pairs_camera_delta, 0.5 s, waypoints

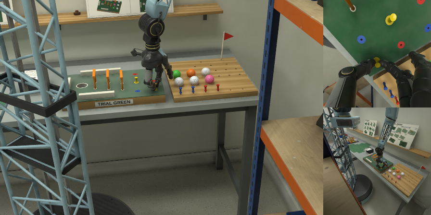R -30 -101 1767, 4 81 59, 47 -54 70, 6, tips 0 -16 175, 30 94 176, 0 14 178, -30 95 176. Base. Camera 832, -3 -87 -50

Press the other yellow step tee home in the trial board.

position x=+0 y=-11 z=-6 rotation rx=+0.5 ry=-0.1 rz=+0.2 grip=+17 thumb thumb_x=+0 thumb_y=-9 thumb_z=+0 index index_x=+0 index_y=+25 index_z=-14 middle middle_x=+0 middle_y=+8 middle_z=+0 ring ring_x=+0 ring_y=+23 ring_z=-14 | base forward=+0 left=+0 turn_left=+0.0
